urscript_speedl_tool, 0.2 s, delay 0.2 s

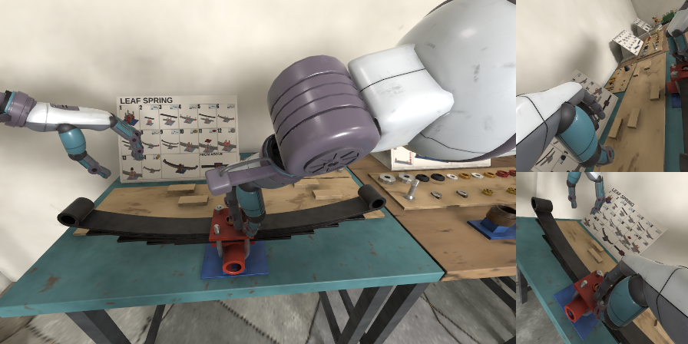R -21 277 273, -1 100 -1, -47 0 88, 5, tips 21 43 152, 34 70 155, 8 66 153. L -335 228 427, 19 97 18, -69 26 -68, 57, tips 21 -19 153, 30 -97 155, 6 -96 155. Base. Head -4 31. Camera 398, 0 52 86, 100 0 0

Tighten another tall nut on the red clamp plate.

speedl(in_tool([-0.002, 0.003, -0.003, -0.01, 0.02, 1.88]), a=5) # right
rq_move(255) # right
set_thumb([0.000, 0.000, 0.000]) # right
set_index([0.000, 0.000, 0.000]) # right
set_middle([0.000, 0.000, 0.000]) # right
speedl(in_tool([0.000, 0.000, 0.000, 0.00, 0.00, 0.00]), a=5) # left
rq_move(134) # left
set_thumb([0.000, 0.000, 0.000]) # left
set_index([0.000, 0.000, 0.000]) # left
set_middle([0.000, 0.000, 0.000]) # left
set_base([0.000, -0.001, 0.00])
set_head([0.00, 0.00])
